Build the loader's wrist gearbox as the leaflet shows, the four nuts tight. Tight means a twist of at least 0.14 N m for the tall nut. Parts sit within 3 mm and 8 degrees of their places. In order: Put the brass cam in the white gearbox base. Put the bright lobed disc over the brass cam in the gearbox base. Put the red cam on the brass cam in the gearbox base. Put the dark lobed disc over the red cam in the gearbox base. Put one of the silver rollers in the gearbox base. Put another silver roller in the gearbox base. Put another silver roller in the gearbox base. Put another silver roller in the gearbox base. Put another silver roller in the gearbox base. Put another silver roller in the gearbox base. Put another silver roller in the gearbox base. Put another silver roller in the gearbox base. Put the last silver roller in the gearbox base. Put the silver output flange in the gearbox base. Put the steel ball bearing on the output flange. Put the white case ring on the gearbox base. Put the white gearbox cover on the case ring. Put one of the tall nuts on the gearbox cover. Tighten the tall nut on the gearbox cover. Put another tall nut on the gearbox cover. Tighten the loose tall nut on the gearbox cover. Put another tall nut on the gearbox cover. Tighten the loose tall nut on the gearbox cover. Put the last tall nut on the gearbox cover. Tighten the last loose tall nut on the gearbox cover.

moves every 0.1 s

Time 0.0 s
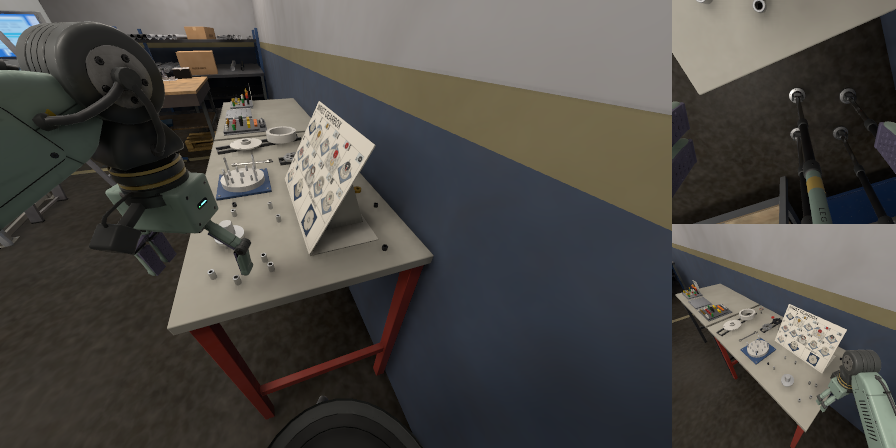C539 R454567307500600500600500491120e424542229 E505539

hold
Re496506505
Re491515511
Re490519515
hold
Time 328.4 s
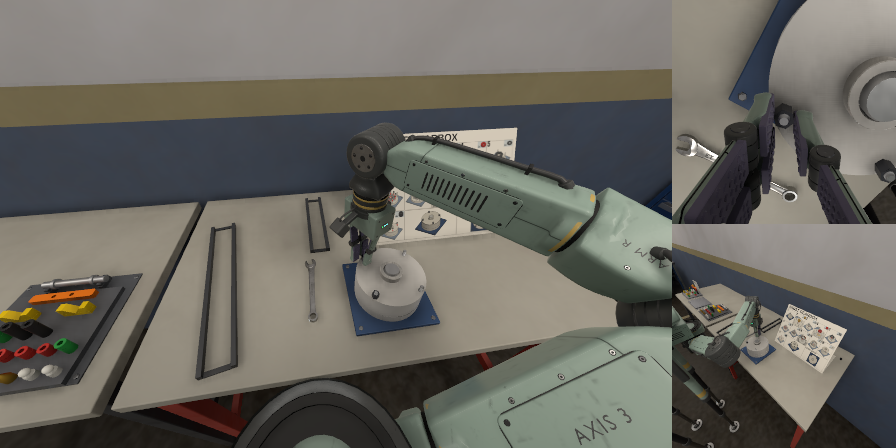C542 R519598334500600500562500422013e581545269 E492542

hold
hold
R500500500500501500514
R500500500500501500511
R500500500500500500500
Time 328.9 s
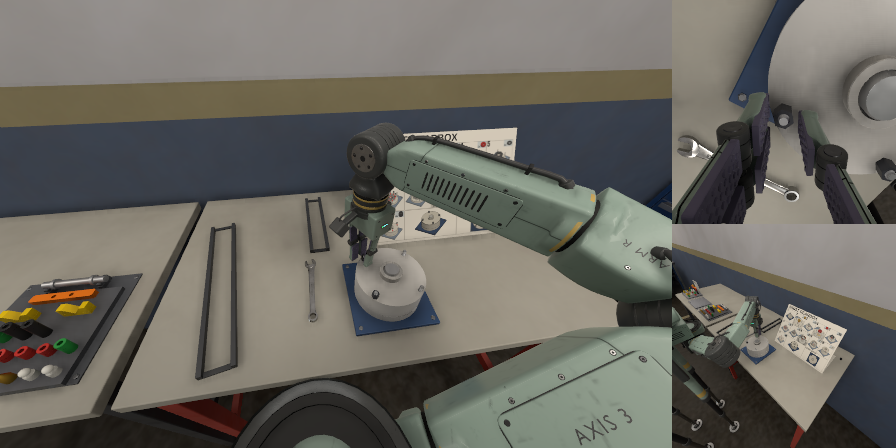C542 R519598334500600500561500421023e581544269 E492542

hold
R500499500
R500497500
R501493500
R502486499500498500500
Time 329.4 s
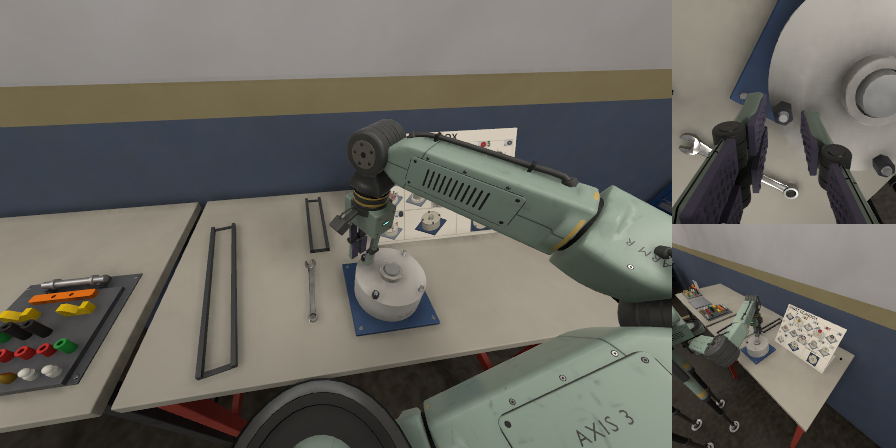C542 R519597334500600500562500421024e581544269 E492542

R503480498500494500500
R506482494500485500500e502501494
R511488491500475500500e506510492
R517493487500465500500e511521489
R521497484500459500500e511519481
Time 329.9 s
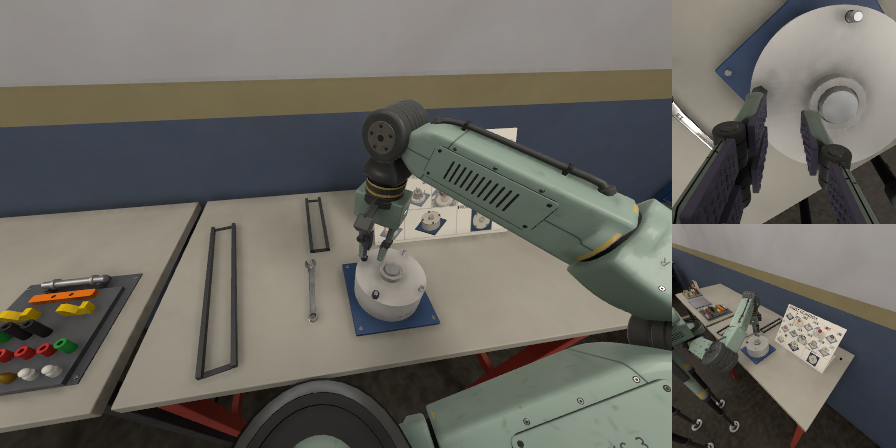C542 R523589330500600501584501447024e584548265 E492542

R523500482499456500500e509514476
R523501480499453499500e506506471
R521501480500453499500e504501468
R520500481500455499500e501495466
R517500484499461500500e500497473
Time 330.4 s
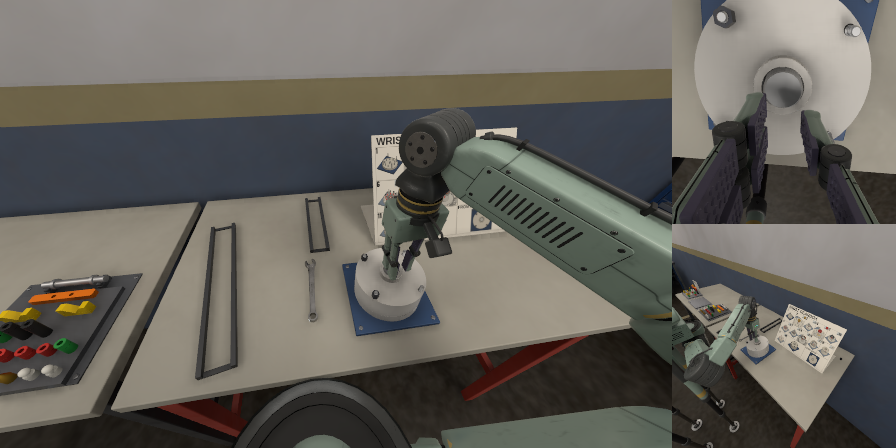C542 R535589320500600500595500531024e587551250 E492542

R515500488499468500500e500499478
R510500492500480500500e499498485
R506500495500489500500e498495489
hold
hold
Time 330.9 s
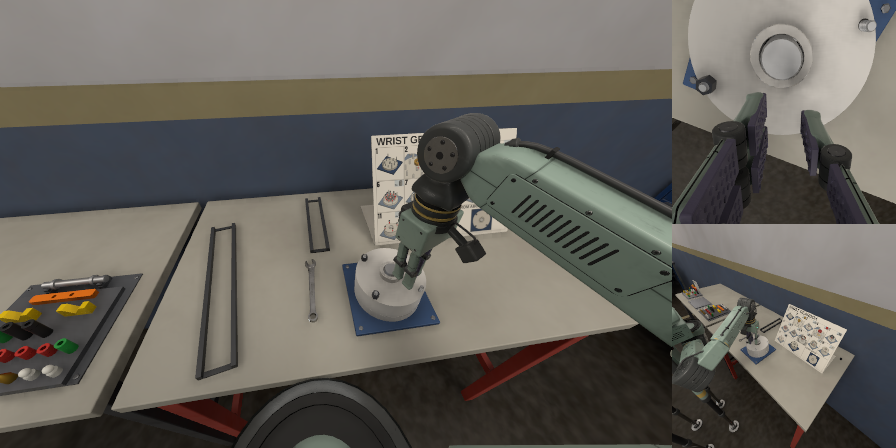C542 R539589317499600500584501555024e586550242 E492542

hold
R500500500
B500497500
B500494500
B500491500
B500488500
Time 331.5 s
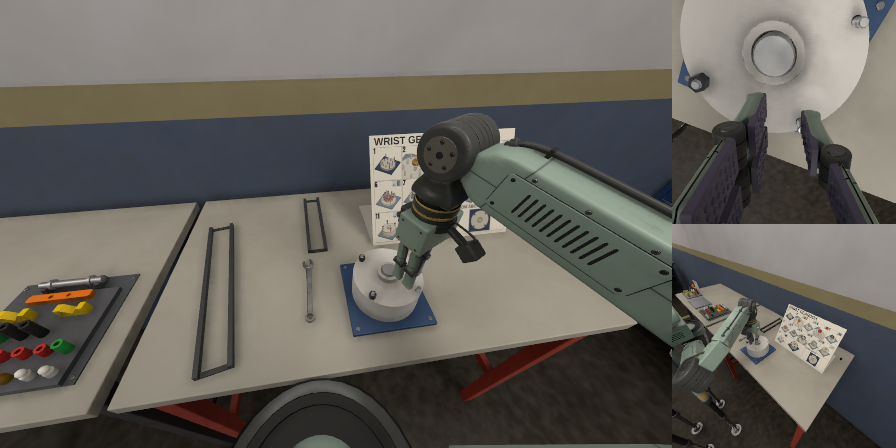C542 R539589317499600500584500555024e587550242 E492542

B500485500
B500483501
B500480501
B500477500
B500474500
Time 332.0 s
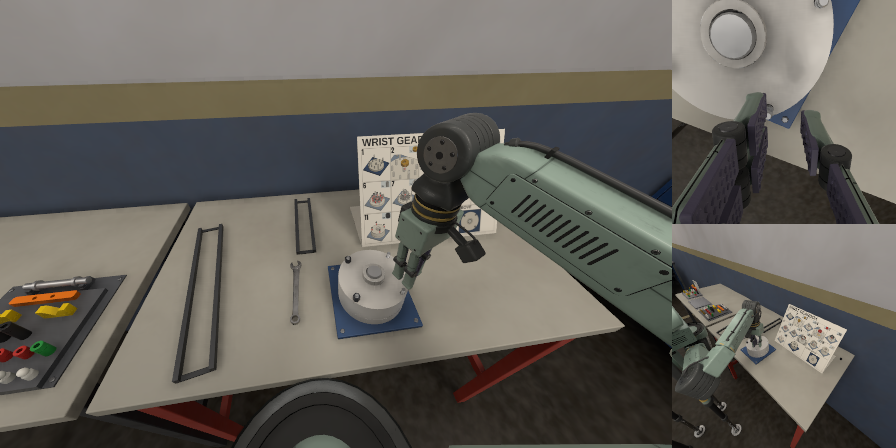C542 R539589317500600500584500554024e588550242 E492542

B500471500
B500468501
B500467501
B500466501
B500463500
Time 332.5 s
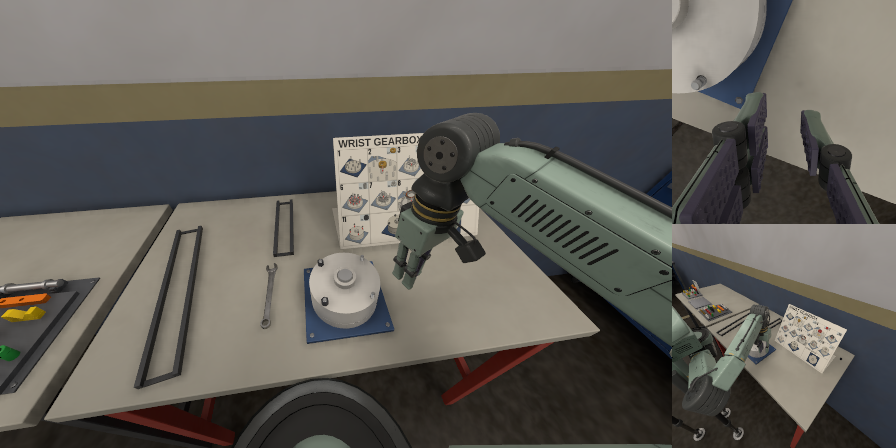C542 R539589317499600500584501554024e588550243 E492542

B500461500
B500459501
B500458501
B500457501
B499455501
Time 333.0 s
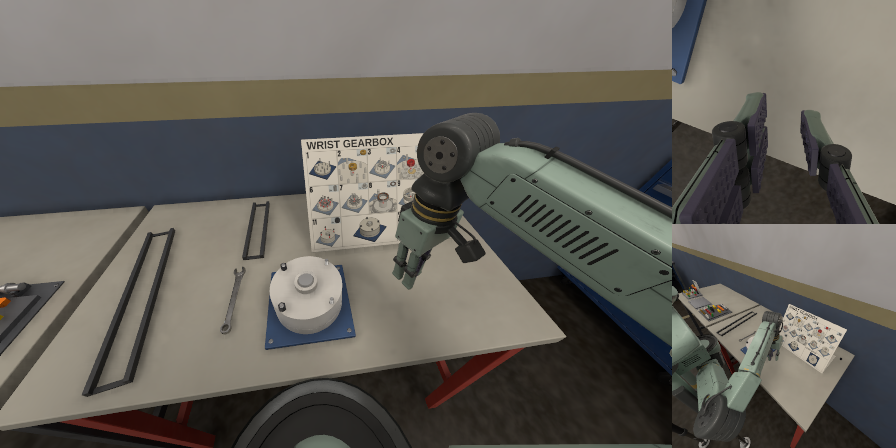C542 R539589317499600500584500554024e589550243 E492542

B499454501
B500454501
B500453501
B500452501
B500451501
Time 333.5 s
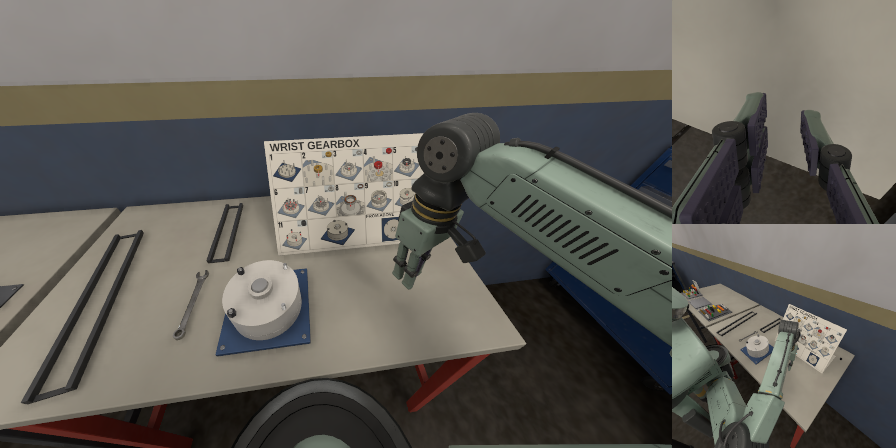C542 R539589316500600500584500554024e589550242 E492542

B500451500
B500452500
B500453501
B500454501
B500453501
